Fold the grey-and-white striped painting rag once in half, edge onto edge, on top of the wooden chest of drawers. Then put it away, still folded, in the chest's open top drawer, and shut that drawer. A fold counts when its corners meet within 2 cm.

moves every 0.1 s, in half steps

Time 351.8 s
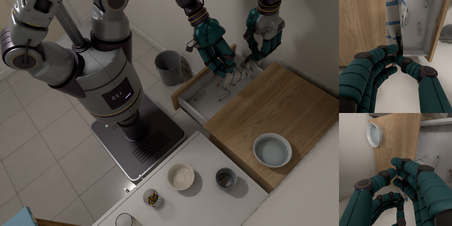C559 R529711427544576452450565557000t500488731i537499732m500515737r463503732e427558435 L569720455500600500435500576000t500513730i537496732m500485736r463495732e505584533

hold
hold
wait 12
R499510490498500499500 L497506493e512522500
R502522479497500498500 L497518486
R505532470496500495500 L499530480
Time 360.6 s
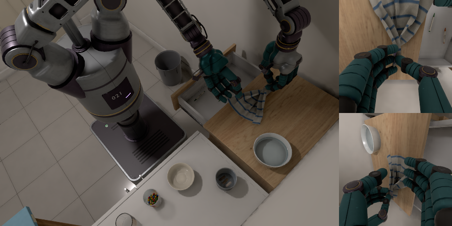C559 R535739411549569447455572552049t500460732i537537734m500538734r463537735e440580445 L584741426500600500435500576000t500513730i537496732m500485736r463495732e525608509

R457538562t500494500i500505500m500505500r500505500
R463552552t500495500r500505500
R472556539
R480546527
R488524514
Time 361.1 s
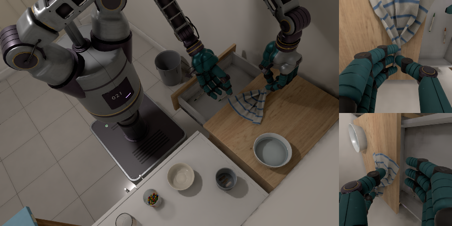C559 R525753426548569446455573552059t500455732i537542735m500543734r463543735e441591456 L584741426500600500435500576000t500513730i537496732m500485736r463495732e525608509

hold
hold
hold
R508504496t500504500i500497500m500498500r500497500
R517514489t500509500i500492500m500492500r500491500
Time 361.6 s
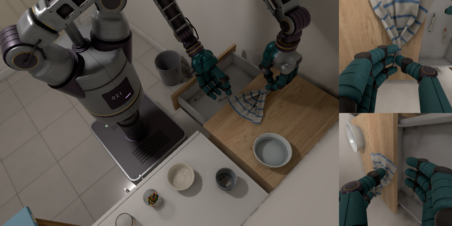C559 R526755426548569446454572552059t500455732i537542735m500543734r463542735e441592456 L584741426500600500435500576000t500513730i537496732m500485736r463495732e525608509

R519518486t500512500i500488500m500488500r500488500
R519516489t500506500i500495500r500494500
R518514490t500505500i500495500m500495500r500495500
R516516487t500503499i500499500m500501500r500498500
R513518487t500507498i500496499m500499499r500496499
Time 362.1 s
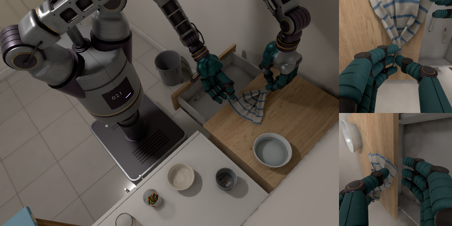C559 R531761423548569446454572552037t500466732i537532735m500532734r463532735e445599453 L584741426500600500435500576000t500513730i537496732m500485736r463495732e525608509

R511520490t500502500i500499500m500499500r500499500 L496496502
R503518495t500504499i500498500m500497500r500498499 L491492511e499508509
R501512498t500498501i500500501m500499501r500500501 L486488522e494502520
R496504502r500501500 L481486528
R494502506r500501500 L478486533
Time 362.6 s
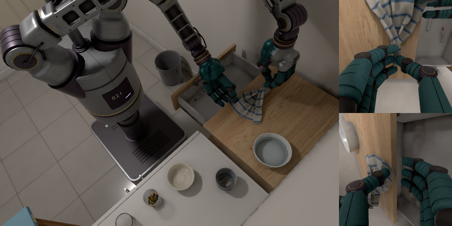C559 R533765422548569446455572552035t500468732i537531735m500530735r463530735e446603453 L582740430501600500435501576000t500513730i537496732m500485736r463495732e523606513

R494500506 L474492536
R494500506 L475496538
R496500507 L475498538
R496498507 L473498537
R494498506 L473502537
